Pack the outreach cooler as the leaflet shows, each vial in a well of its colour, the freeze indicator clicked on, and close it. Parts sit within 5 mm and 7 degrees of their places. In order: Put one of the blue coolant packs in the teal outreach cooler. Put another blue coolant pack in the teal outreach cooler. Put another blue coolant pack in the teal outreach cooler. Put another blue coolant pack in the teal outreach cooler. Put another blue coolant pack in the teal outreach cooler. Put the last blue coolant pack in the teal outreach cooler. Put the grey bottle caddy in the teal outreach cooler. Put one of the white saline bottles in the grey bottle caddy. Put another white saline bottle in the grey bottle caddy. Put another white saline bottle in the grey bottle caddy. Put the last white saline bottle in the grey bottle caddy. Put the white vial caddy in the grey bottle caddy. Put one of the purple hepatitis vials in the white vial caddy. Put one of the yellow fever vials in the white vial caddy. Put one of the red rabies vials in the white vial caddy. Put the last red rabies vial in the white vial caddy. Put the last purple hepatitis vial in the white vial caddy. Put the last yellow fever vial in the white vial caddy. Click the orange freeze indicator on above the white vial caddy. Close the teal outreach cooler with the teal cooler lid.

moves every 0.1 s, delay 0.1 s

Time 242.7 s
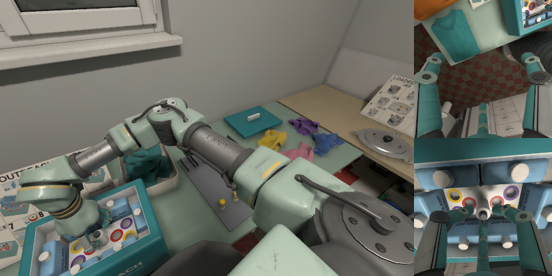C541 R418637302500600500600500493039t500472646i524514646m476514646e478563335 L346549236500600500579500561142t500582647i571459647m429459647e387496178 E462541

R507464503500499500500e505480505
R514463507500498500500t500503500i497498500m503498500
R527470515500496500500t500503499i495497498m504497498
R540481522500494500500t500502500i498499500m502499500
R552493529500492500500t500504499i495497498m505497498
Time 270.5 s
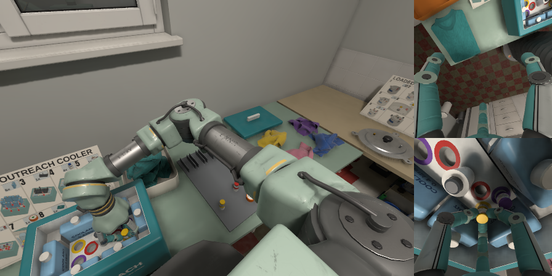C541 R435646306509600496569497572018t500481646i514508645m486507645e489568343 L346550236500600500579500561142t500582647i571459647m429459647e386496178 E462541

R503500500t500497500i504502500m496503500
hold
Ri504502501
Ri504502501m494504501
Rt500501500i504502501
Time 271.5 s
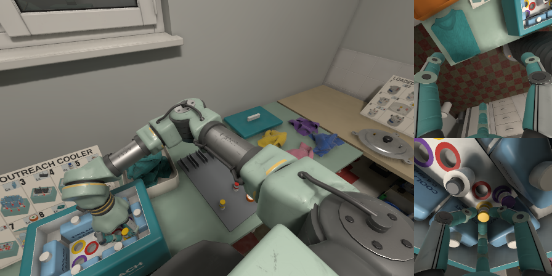C541 R435645306509600496569497572025t500479646i520511645m484508644e489567343 L346550236500600500579500561142t500582647i571459647m429459647e387496177 E462541

R504476500i499500500
R503471500i498499500m494505502
R502462500t500499500m497503501e502480503
R502455500t500498500i500501500m501500500
R507453503500502500500t500497501i502501501m502499500
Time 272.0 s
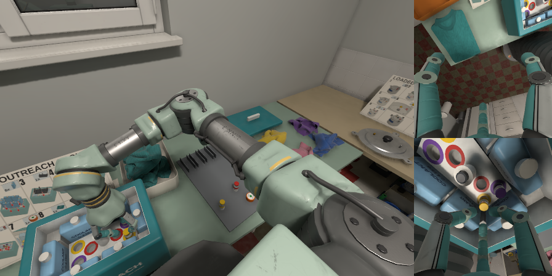C541 R436634306509600496569497572030t500479646i519510645m477513646e489562344 L346549236500600500579500561142t500582647i571459647m429459647e386496177 E462541

R514458507501505500500i502502501
R526471515501509500500
R537485522502514501500
R548497529502518501500
R555503534502521501500i501500500
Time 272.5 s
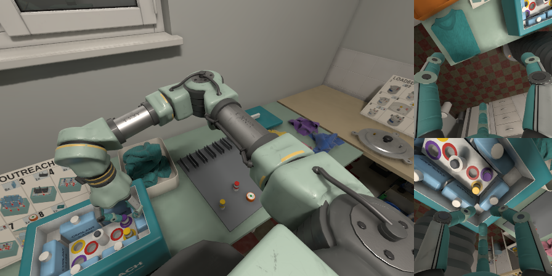C541 R444621311508600496577497564032t500476647i520512646m479512646e498552348 L346549236500600500579500561142t500582647i571459647m429459647e387496178 E462541

R559508536502522500500
R559511536502522500500
R559514535502522500500
R558517535502522501500
R558520535502522501500
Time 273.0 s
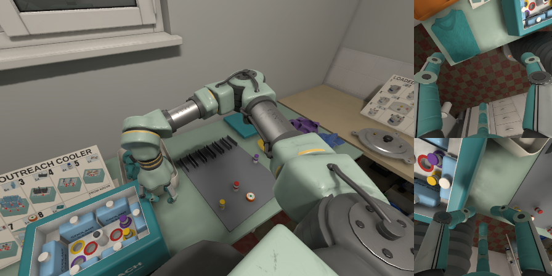C541 R467625326505600497593496537032t500476647i521512646m479512646e524555356 L345549235500600500579500561142t500582647i571459647m429459647e386496177 E462541

R557522535502522501500
R557524535502522501500
R557525534502522500500
R557525534502522501500
R556524534502521501500
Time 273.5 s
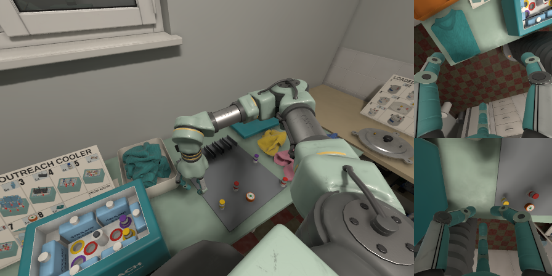C541 R490635340503600498600497506032t500476647i521512646m479512646e553561356 L345549236500600500579500561142t500582647i571459647m429459647e386496177 E462541

R556524534501521501500
R556524535501521501500
R556524534501522501500
R556524534502522501500
R553523532502520501500
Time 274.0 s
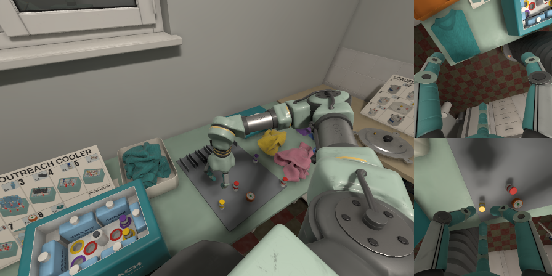C541 R515647356501600499596499472032t500476647i521512646m479512646e580565346 L345549236500600500579500561142t500582647i571459647m429459647e386496178 E462541

R548521529502518501500
R539522524501515501500
R529524517501512501500
R519523511
R510520505500504500500
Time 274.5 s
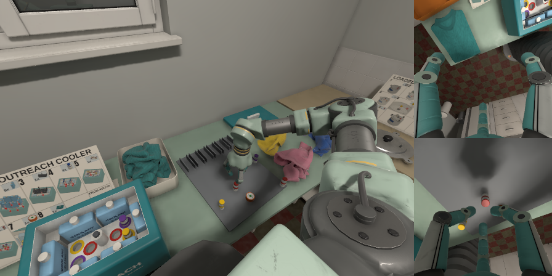C541 R530657365500600500588500453032t500476647i521512646m479512646e589567341 L345549236500600500579500561142t500582647i571459647m429459647e385496178 E462541

R504514501
R501509499
R500504499
R500502499
hold
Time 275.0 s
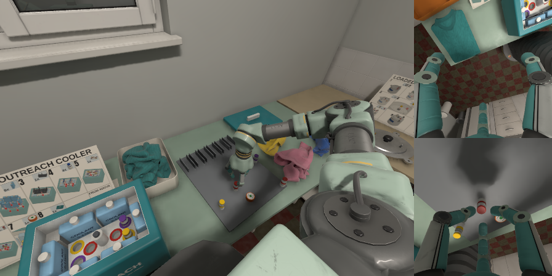C541 R532661366500600500588500452032t500476647i521512646m479512646e588568341 L345549236500600500579500561142t500582647i571459647m429459647e386496178 E462541

hold
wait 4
R499498498
hold
hold
hold
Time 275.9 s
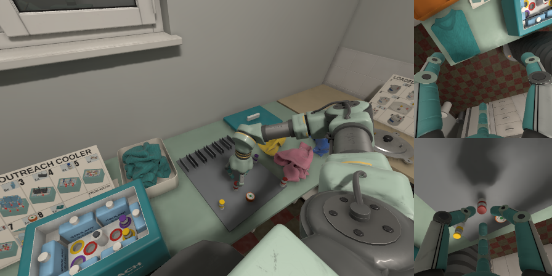C541 R531662366500600500588500452032t500476647i521512646m479512646e588568341 L345549236500600500579500561142t500582647i571459647m429459647e385496178 E462541

R499505497
R498512496
R498518496
R499519497501499500500t500501500
R500517498t500504498i495498498m505497498
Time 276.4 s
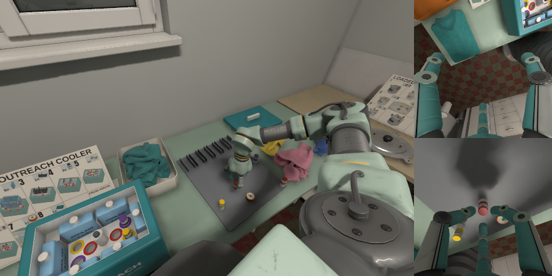C541 R530665365500600500588500452032t500476647i521512646m479512646e587570342 L345549236500600500579500561142t500582647i571459647m429459647e385496178 E462541

R500513499t500501500i499499500m501499500
R501508499500500500500t500504498i495497498m505497498
Rt500508497i490494496m510494496
Rt500498501i501501501m499501501
Rt500496502m496502502
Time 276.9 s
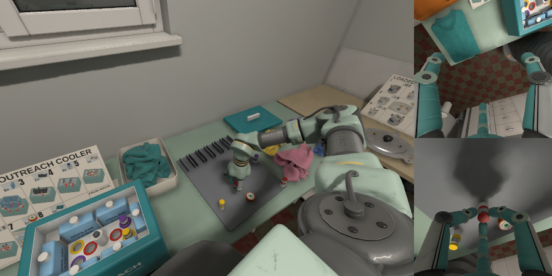C541 R530670365500600500588500452020t500481645i516509644m485509644e585572342 L345549236500600500579500561142t500582647i571459647m429459647e386496178 E462541

Rt500501500i499499500m501499500
Rt500509496i490494495m510494495
Rt500512495i485491492m515491492
Rt500497502i503502502m497502502
Rt500501500i498499500m502499500
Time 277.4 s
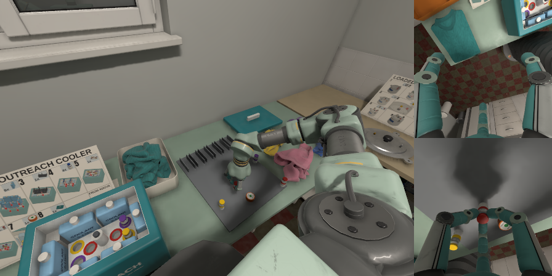C541 R530670365500600500588500452016t500483644i514508644m487507644e585572342 L345549236500600500579500561142t500582647i571459647m429459647e385496178 E462541

Rt500507497i492495496m508496496
Rt500510495i487493493m513493493
R500497499
R499488498t500509496i488493494
R496478497
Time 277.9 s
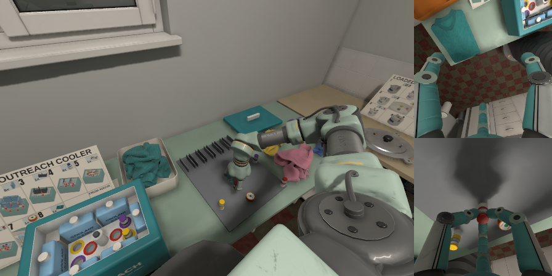C541 R530670365500600500588500452015t500483644i514508644m487507644e585572342 L345549236500600500579500561142t500582647i571459647m429459647e385496178 E462541

R487466492
R475459485
R462457477501501499500e483489512
R452459472
R447462470
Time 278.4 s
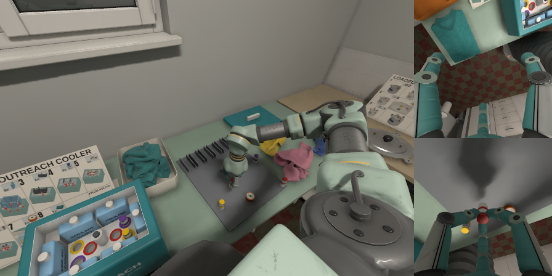C541 R523658361500600501588500452015t500483644i513508644m487507644e585569343 L345549236500600500579500561142t500582647i571459647m429459647e385496178 E462541

R446463469
R446463468
R446463468501500500500
R446463468
R446464467
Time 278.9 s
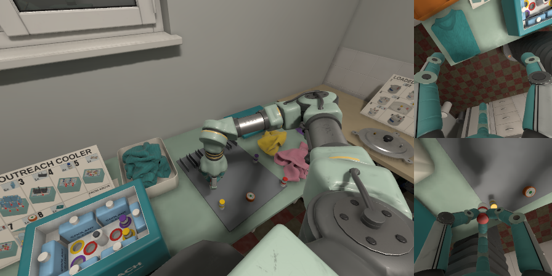C541 R499641348501600502588500452015t500483644i513508644m487507644e565566353 L345549236500600500579500561142t500582647i571459647m429459647e386496178 E462541

R446464467501501499500
R446463468
R446463468
R446463469
R447465468
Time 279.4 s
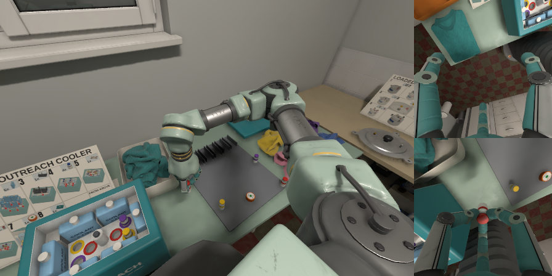C541 R479628336502600503587500451015t500483644i513508644m487507644e544562357 L345549236500600500579500561142t500582647i571459647m429459647e386496178 E462541

R449468469501500500500
R453475471
R459483475i488492493
R468491481
R475496485
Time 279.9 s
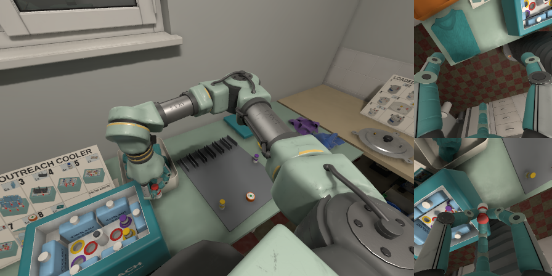C541 R458616325502600504587500451015t500483644i513508644m487507644e518555356 L345549236500600500579500561142t500582647i571459647m429459647e386496178 E462541

R478498487
R475498485
R465496479501501500500
R456493473
R450491470
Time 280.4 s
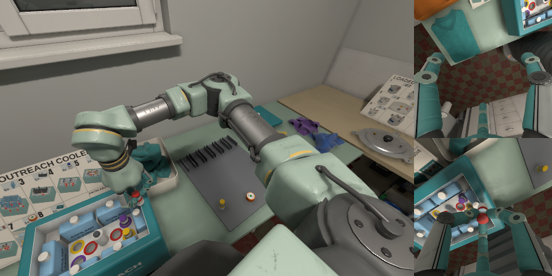C541 R446615318503600504587500451015t500483645i513508644m487507644e504555351 L346549236500600500579500561142t500582647i571459647m429459647e386496177 E462541

R452493471
R461503476
R472516483
R485530490
R493538496501500501500
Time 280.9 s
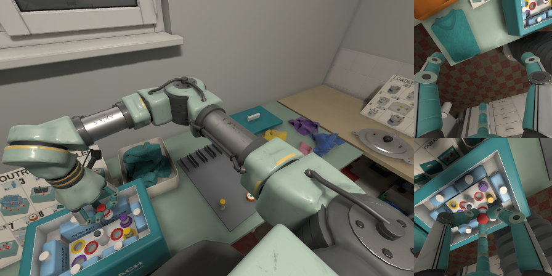C541 R427615308503600505587500450015t500483645i513508644m487507644e486554342 L346549236500600500579500561142t500582647i571459647m429459647e387496178 E462541

R499541498
R501539499
R501532499
R501524499
R501515499500500500500
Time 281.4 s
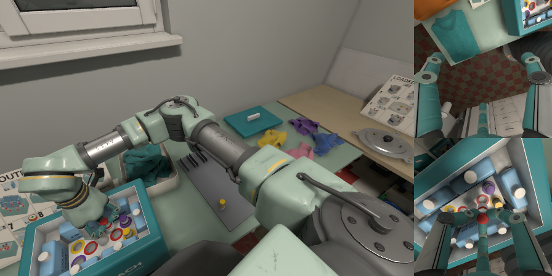C541 R425631306503600506587500450015t500483645i513508644m487507644e483565339 L346549236500600500579500561142t500582647i571459647m429459647e387496178 E462541

R502509500
R502504500
R502502500
R502501500
hold
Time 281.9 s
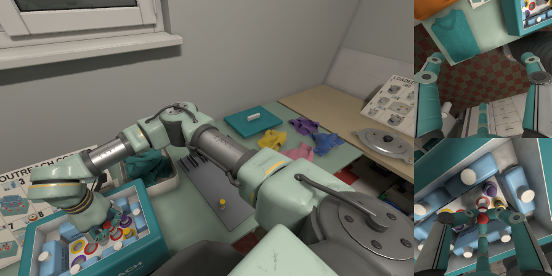C541 R425636306503600506587500450015t500483645i513508644m487507644e483568339 L346549236500600500579500561142t500582647i571459647m429459647e387496178 E462541

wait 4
R502499500
R503499500
hold
hold
hold
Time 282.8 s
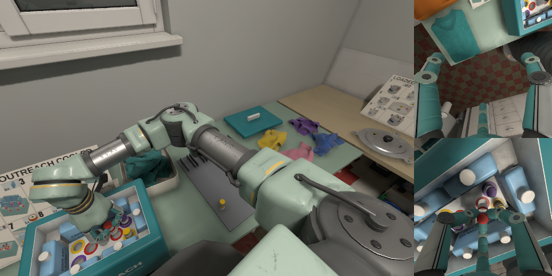C541 R425636307503600506587500450015t500483645i513508644m487507644e484568339 L346549236500600500579500561142t500582647i571459647m429459647e387496178 E462541

R502506499
R502512499501501500500
R502515499
R502513499
R502511500501500501500
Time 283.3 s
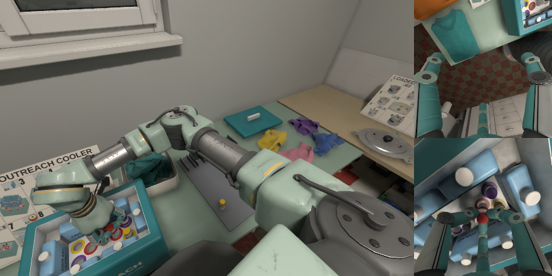C541 R425640306503600507586501449015t500483645i513508644m487507644e483570339 L346549236500600500579500561142t500582647i571459647m429459647e387496178 E462541

R502512500
R502512500
R502511500
Ri488491492m511494495
hold
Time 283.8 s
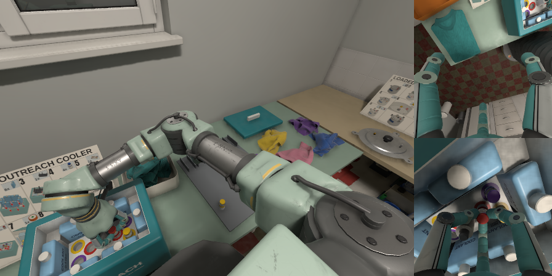C541 R426646307503600507586501449015t500483645i513507644m487507644e484574338 L346549236500600500579500561142t500582647i571459647m429459647e387496178 E462541

hold
hold
R502499500t500507498i490494495m508496496
Rt500502499i497498498m503499499
Rt500499500i501500500m499500500
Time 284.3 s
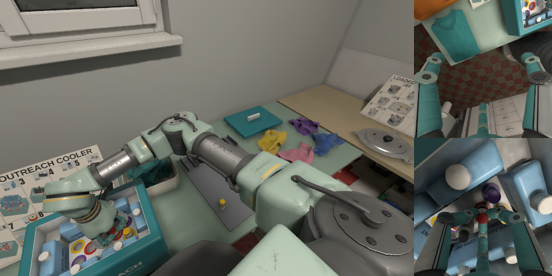C541 R426646307502600507586502449015t500483645i514507644m487507644e484574338 L346549236500600500579500561142t500582647i571459647m429459647e387496178 E462541

Rt500498500i502501500m498501500
Rt500497500i502501500m497502500
Rt500497500i502502500m497502500
Ri502502500m497502500
R501499499t500498500i504503501m496503501
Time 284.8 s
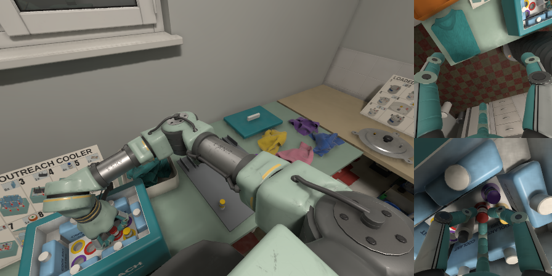C541 R426646307503600507586501449023t500479645i517509645m484509645e484574338 L346549236500600500579500561142t500582647i571459647m429459647e387496178 E462541

Rt500497501m496503501
Ri504502501m496503501
Rt500498501m497502501
R502496500
R502493500m498501501
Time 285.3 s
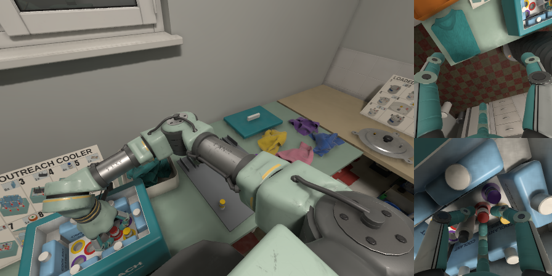C541 R425646306503600507586501449033t500475646i521512646m479512646e484574338 L346549236500600500579500561142t500582647i571459647m429459647e387496178 E462541

R502487500
R501481500
R501474500t500499500i500501501
R501468500
R502459500
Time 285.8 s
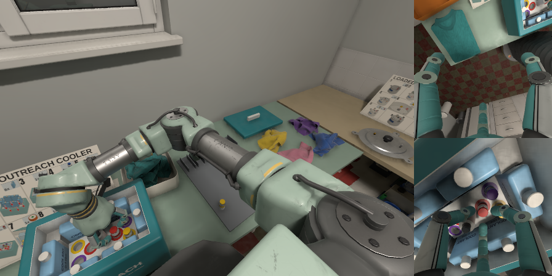C541 R425640307502600507586502449034t500475647i522513646m478513647e484571339 L346549236500600500579500561142t500582647i571459647m429459647e387496178 E462541

R504451501500499499500
R512452504500498499500
R522459508499496499500i499499500m501500500
R538475514499494500500t500501500
R551489519499491500500e545495527
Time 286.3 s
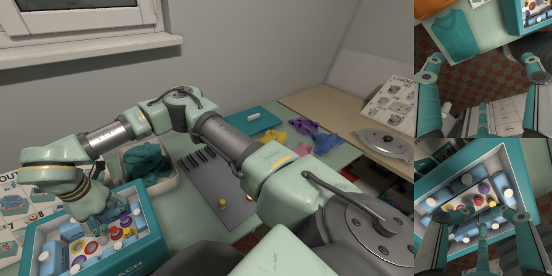C541 R430623308503600507588501452034t500474646i521513647m478513647e486558342 L346549236500600500579500561142t500582647i571459647m429459647e387496178 E462541

R561500524499489500500
R567505526499488499500
R568508527499487499500
R569509527499487499500
R569509527499487499500
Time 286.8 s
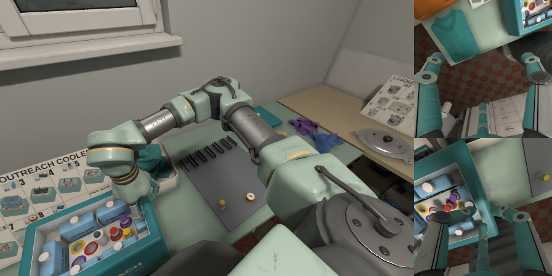C541 R454624318502600506594500467033t500475646i521512647m479513647e508558353 L346550236500600500579500561142t500582647i571459647m429459647e386496177 E462541

R569511527499487499500
R568512526499487499500
R568514526499488499500
R568514526499488499500
R568515527499488500500
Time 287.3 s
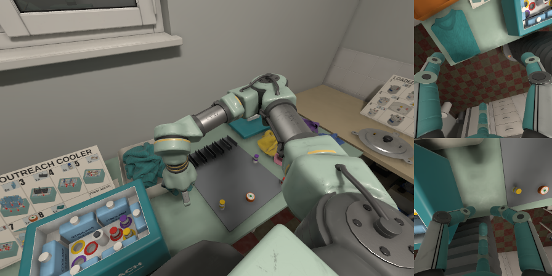C541 R482629329502600505599499484033t500475646i521512647m479513647e539558358 L345550236500600500579500561142t500582647i571459647m429459647e386497177 E462541

R568515526498487500500
R568515526499487500500
R568515526499487499500
R567515527499487499500
R567515527499487499500
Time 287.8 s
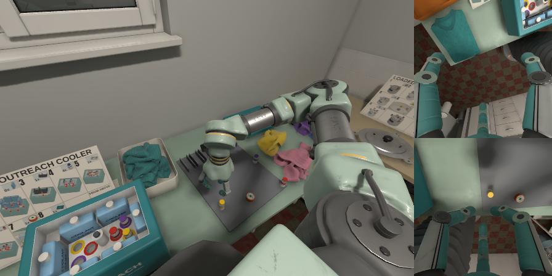C541 R509635340501600503600499503033t500475646i521512647m479513647e573559350 L345549236500600500579500561142t500582647i571459647m429459647e385497177 E462541

R567515526499487500500
R568515526500487500500
R568515526500487500500
R568515526500487500500
R567515526499487500500
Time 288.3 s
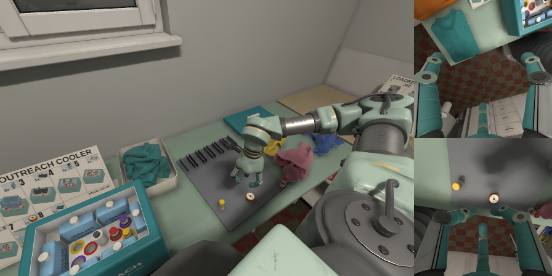C541 R537642351500600502598499521033t500475646i521512647m479513647e599559333 L345549236500600500579500561142t500582647i571459647m429459647e385497178 E462541

R567515526499487500500
R567514526499487500500e522501472
R567514526500487500500e517503476
R566514526500487500500e514503481
R564514525500488500500e509502487
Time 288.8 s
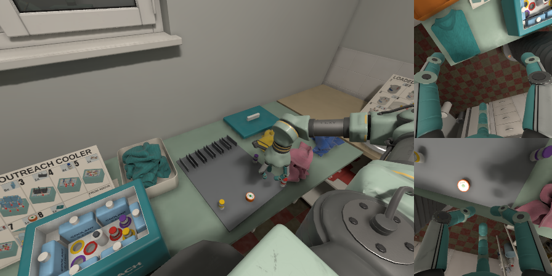C541 R565649362500600500592500538033t500475646i521512647m479513647e611559320 L345549236500600500579500561142t500582647i571459647m429459647e385496178 E462541

R560514523500489500500
R550518518500491499500
R537521514500492499500
R522522508
R511519504
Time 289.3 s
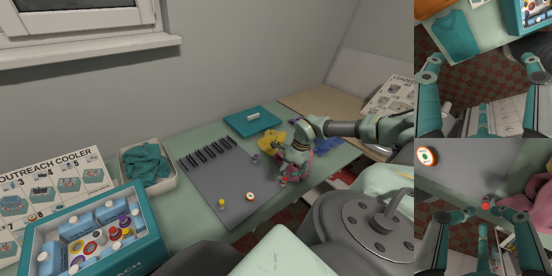C541 R586656370500600500586500551033t500475646i521512647m479513647e613559317 L345549236500600500579500561142t500582647i571459647m429459647e385496178 E462541

R504513501
R501508499
hold
R500501498
hold
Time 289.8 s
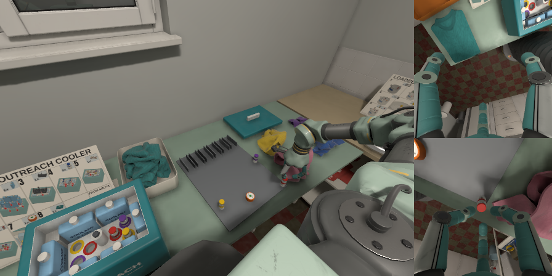C541 R588661371500600500586500552033t500475646i521512647m479513647e611560320 L345549236500600500579500561142t500582647i571459647m429459647e385496178 E462541

hold
R499499499
hold
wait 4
R499498498
hold
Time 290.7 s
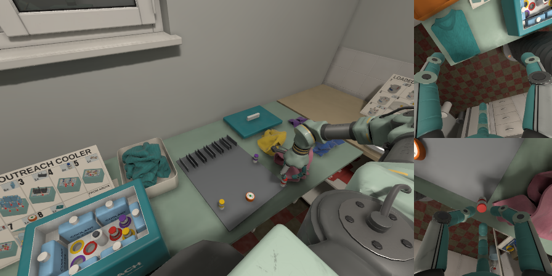C541 R588662371500600500585500552033t500475646i521512647m479513647e611560320 L345549236500600500579500561142t500582647i571459647m429459647e385496178 E462541

hold
hold
R498505499t500501500i499499500m501499500
R498512498i500500499
R497517498i500500499
R498518498i499499500
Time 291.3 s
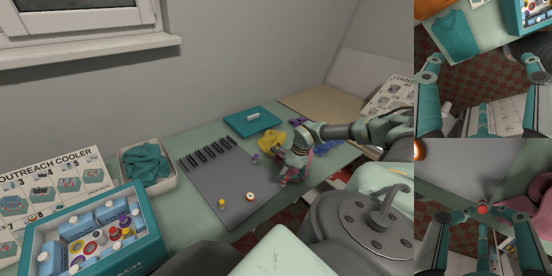C541 R587663371500600500585500552031t500476646i520512647m479512647e610560321 L345549236500600500579500561142t500582647i571459647m429459647e385496178 E462541

R499516499t500504499i494497499m505497498
R499512499501500501500t500501500i500500501m501500500
R500507498
Rm498501501
hold
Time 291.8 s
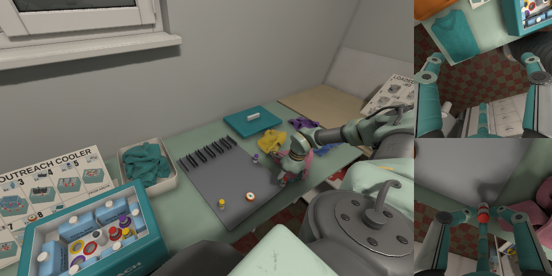C541 R586670371500600500585500552028t500478646i519511647m481511646e607561324 L345549236500600500579500561142t500582647i571459647m429459647e385496178 E462541

Rt500503500i496498500m503498500
Rt500504500i495497500m504497500
Rt500504500i495497500
Rt500504500i496497499m504497500
Rt500501500i497498499m503499499
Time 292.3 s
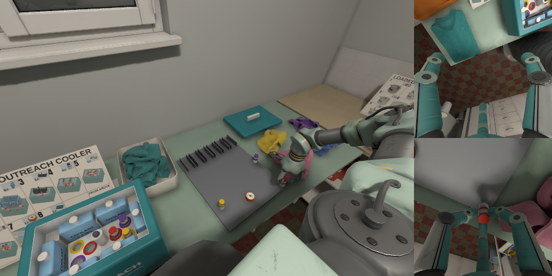C541 R586670371499600500586500552021t500481646i516509647m484509647e607561324 L345549236500600500579500561142t500582647i571459647m429459647e385496178 E462541

Rt500505498i492496496m507496496
Rt500509495i486493492m513493492
Rt500511494i484491490m515492491
R500497499i485492491
R499488499
